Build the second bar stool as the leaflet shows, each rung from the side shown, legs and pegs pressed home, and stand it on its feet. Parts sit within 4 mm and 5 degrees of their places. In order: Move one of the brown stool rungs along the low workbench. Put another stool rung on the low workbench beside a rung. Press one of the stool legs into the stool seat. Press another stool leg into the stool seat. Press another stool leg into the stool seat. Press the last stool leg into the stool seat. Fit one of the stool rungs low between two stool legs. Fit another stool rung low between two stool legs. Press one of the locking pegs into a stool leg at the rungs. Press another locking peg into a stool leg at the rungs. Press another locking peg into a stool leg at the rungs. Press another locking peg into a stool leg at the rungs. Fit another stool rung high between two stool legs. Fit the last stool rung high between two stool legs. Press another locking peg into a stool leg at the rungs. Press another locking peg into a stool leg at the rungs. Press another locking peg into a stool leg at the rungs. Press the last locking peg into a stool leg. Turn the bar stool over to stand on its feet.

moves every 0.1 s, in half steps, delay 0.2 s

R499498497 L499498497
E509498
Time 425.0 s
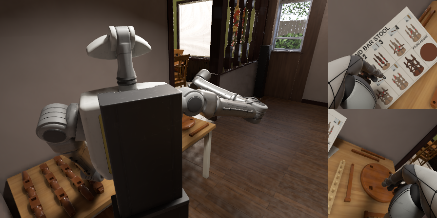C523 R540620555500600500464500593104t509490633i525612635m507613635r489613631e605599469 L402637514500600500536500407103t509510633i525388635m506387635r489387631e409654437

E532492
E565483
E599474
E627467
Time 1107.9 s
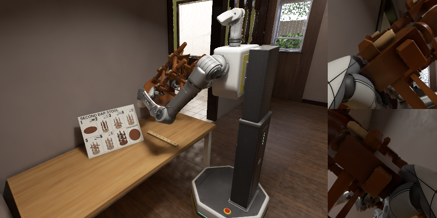C523 R517623663463534413428430504000t517539632i521539593m506536580r491525582e627605669 L492622635581534547513569429000t516466634i523462617m505465581r491475583e497623519

R493482495515504502500 L495480494499498517500
R492478494517502504500 L493478493500498518500
R491476492520502504500 L495474491504498520500
R491476490521504506500 L492474491506498522500
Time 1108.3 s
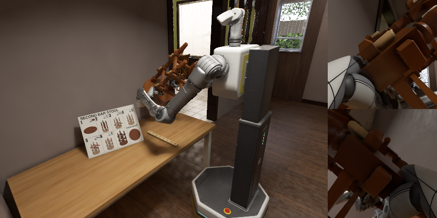C523 R515621663461535415432427502000t517539632i521539593m506536580r491525582e625605669 L491621635580536549510572431000t516466634i523462617m505465581r491475583e496623520

R494474490524504509500 L492472491507498523500
R494472490524502509500 L492472491508498525500
R493470493524502509500 L492474491508498525500
R495472494522504510500 L493474493507498523500
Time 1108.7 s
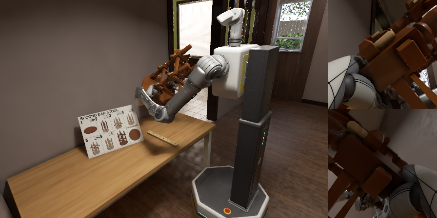C523 R513618662457539419440420494000t517539632i521539593m506536580r491525582e624605669 L489617634575539553501579439000t516466634i523462617m505465581r491475583e496622520

R497472497522504510500 L498476494507498523500
R499472499521502508500 L499474496507498523500
R497470500521502508500 L499474499507498523500
R497472500522504510500 L497476500507496523500
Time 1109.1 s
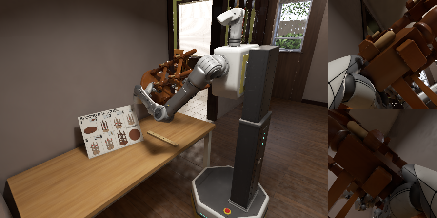C523 R511614662452542423449415485000t517539632i521539593m506536580r491525582e623604670 L487614633571542557492585448000t516466634i523462617m505465581r491475583e495621521

R500472500522504510500 L499476499507496523500
R500472500521504508500 L500474497507498523500
R500472500521504508500 L501472499507498523500
R501474501521504508500 L500474500506498522500
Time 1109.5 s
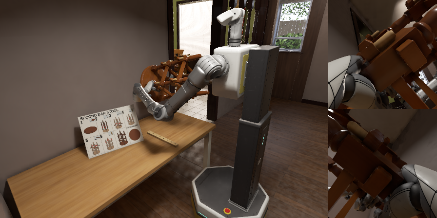C523 R510611662448544427458412477000t517539632i521539593m506536580r491525582e622603670 L486612634566544561483588455000t516466634i523462617m505465581r491475583e495620522

R500474500521504508500 L500474500506496522500
R499472501521504508500 L500474500507496520500
R497472500521504508500 L500474497509498522500
R500472500519504510500 L500474497509498522500
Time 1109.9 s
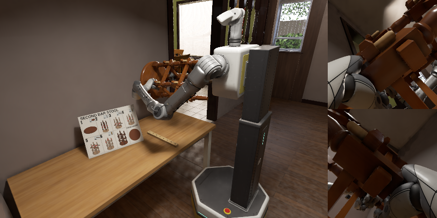C523 R510607663442545432469411467000t517539632i521539593m506536580r491525582e621601671 L485608635560545566472589465000t516466634i523462617m505465581r491475583e494619524

R501474499519504510500 L500474500506496522500e490488509
R501474499519504510500 L501472501506496522500e490488509
R501474499518504508500 L500472500507498520500e487486509
R500472500518504508500 L499474499507498520500e485484508
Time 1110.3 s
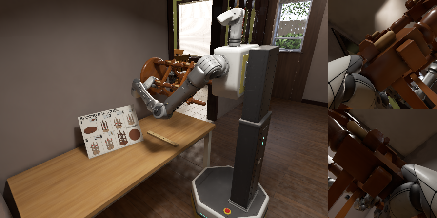C523 R509604664438545436479411459000t517539632i521539593m506536580r491525582e620600671 L485605636556545570462589473000t516466634i523462617m505465581r491475583e494619526

R499472499519504507500 L499474499507496520500e487484506
R499472499521504508500 L499470499507496520500e487484506
R501472499519504510500 L499470499507496520500e488484508
R501472499518504508500 L500472497507496520500e488486508
